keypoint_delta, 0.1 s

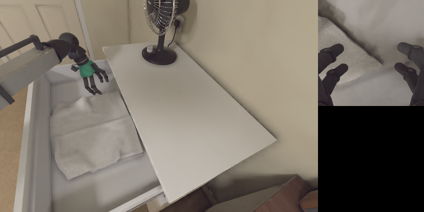R -256 548 589, 35 94 -1, 15 -4 99, 82, tips 19 -49 147, 18 49 147, -18 48 147, -18 -48 147. Camera 602, 9 75 66, 99 -12 0

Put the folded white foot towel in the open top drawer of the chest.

R510499489520497525489499500t500505500i500489500m500489500r500511500
